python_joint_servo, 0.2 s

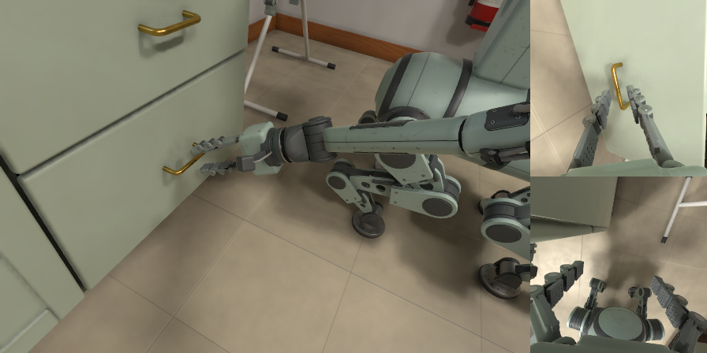R joints 74 7 -79 79 -107 95 -110, 551 73 345, 0 0 -100, 0 -100 0, 116. L joints -3 59 -43 94 -43 -33 17, 531 411 135, 86 12 -50, 50 0 87, 32. Torso joints 37. Camera 236 795 545, 28 -67 -68, -88 -47 10
right.servo_j([1.290, 0.124, -1.386, 1.380, -1.874, 1.659, -1.925])
right.gripper.move(0.116)
left.servo_j([-0.049, 1.024, -0.757, 1.644, -0.747, -0.579, 0.291])
left.gripper.move(0.032)
torso.move(0.037)

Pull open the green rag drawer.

left.servo_j([0.003, 0.977, -0.764, 1.564, -0.743, -0.534, 0.270])
